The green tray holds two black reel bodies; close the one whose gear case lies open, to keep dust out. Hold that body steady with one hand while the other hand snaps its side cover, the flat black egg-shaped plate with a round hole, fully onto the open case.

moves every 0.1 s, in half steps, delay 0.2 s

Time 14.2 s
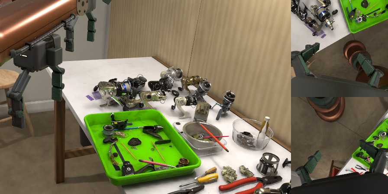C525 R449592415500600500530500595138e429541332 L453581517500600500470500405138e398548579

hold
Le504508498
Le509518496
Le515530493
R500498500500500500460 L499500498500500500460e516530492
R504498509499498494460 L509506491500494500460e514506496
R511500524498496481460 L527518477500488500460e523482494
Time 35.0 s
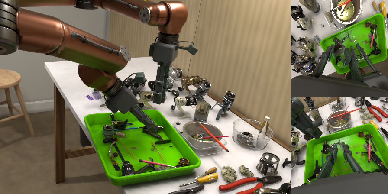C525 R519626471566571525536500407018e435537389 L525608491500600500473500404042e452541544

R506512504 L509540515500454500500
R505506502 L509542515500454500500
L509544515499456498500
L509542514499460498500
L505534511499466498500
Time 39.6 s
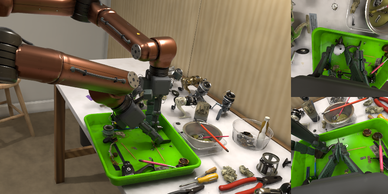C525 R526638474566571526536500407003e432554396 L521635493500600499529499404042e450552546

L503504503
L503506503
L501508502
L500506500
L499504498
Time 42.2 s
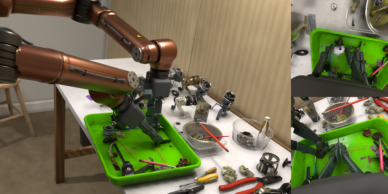C525 R526638474566571526536500407003e432554396 L522637493500600499528499404049e451553545

L494490496
L491488495502496499500
L491486495
L494490496
hold
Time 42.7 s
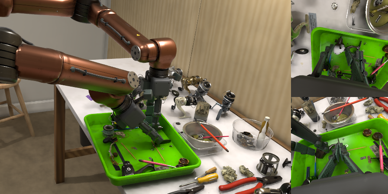C525 R526638474566571526536500407003e432554396 L521636493500600499529499404049e450552546

hold
L499500498500500500473
hold
hold
hold
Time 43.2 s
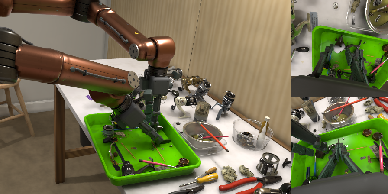C525 R526638474566571526536500407003e432554396 L520635492500600500530500405048e450552546

hold
hold
hold
L499502498
L499508498
L500510500
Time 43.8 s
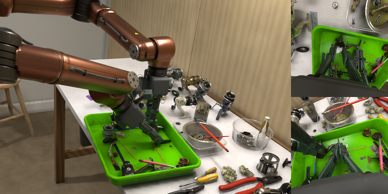C525 R526638474566571526536500407003e432554396 L520635492500600500530500405022e450552546

L498510501
L498508501
hold
hold
L498486501
L501462502
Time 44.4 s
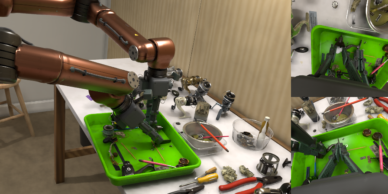C525 R526638474566571526536500407003e432554396 L520636492500600500530500405022e450552546

L512426508
L524400513500500500538
L535392519
L539398522
L533420518
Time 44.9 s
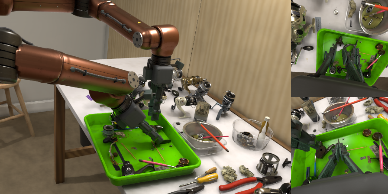C525 R526638474566571526536500407003e432554396 L523623494500600500530500405024e450548546

L524444513
L512470508
hold
hold
hold
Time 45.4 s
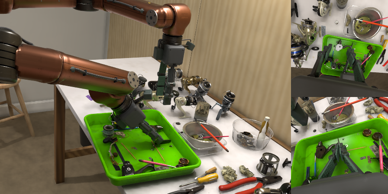C525 R526638474566571526536500407003e432554396 L528609497500600500530500405060e452543544

R499498498500500500514
R499498498500500500512
hold
hold
R498496501
R490478498
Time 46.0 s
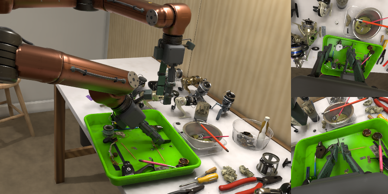C525 R526638473566571526536500407018e432553396 L528609497500600500530500405060e452543544

R479456492502500499522
R464424484
R451402479500500500500
R443390476 L499498498
R442394479
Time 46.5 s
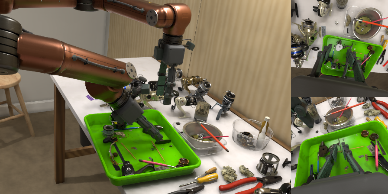C525 R523632472566570526536501407022e434545392 L529609497500600500530500405060e452543544

R452416482
R465442487
R481468493
hold
hold
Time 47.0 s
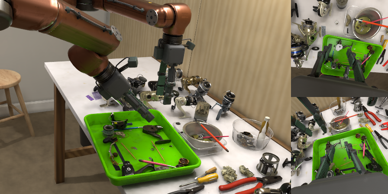C525 R512612468566570526537500407040e435522383 L528609497500600500530500405060e452543544

hold
hold
R497500499
hold
hold
hold
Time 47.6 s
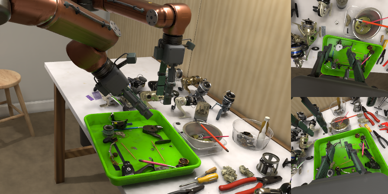C525 R511610468566571526536500407040e435521382 L529609497500600500530500405060e452543544

hold
hold
hold
hold
hold
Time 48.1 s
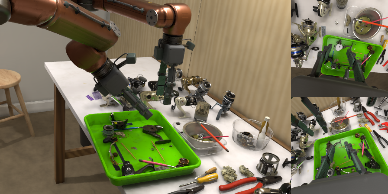C525 R511610468566571526536500407040e435521382 L529609497500600500530500405060e452543544

hold
hold
hold
hold
hold
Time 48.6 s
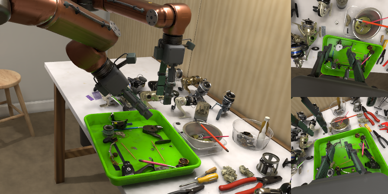C525 R511610468566571526536500407040e435521382 L529609497500600500530500405060e452543544

done
